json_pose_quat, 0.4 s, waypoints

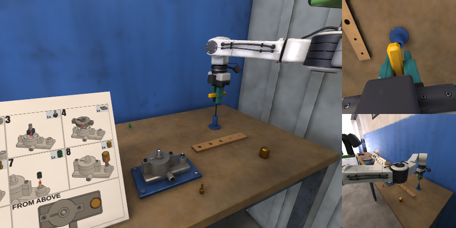R 986 -60 139, -1 0 -100, 100 10 -1, 20. Base. Camera 356 364 364, 88 -29 -37, -31 -95 -2
{"arm": {"position": [0.986, -0.060, 0.139], "rotation": [0.002, -0.672, -0.741, 0.002], "gripper": 0.020}, "base": [0.000, 0.000, 0.000]}

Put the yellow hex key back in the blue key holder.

{"arm": {"position": [0.986, -0.061, 0.124], "rotation": [0.002, -0.672, -0.741, 0.001], "gripper": 0.000}}
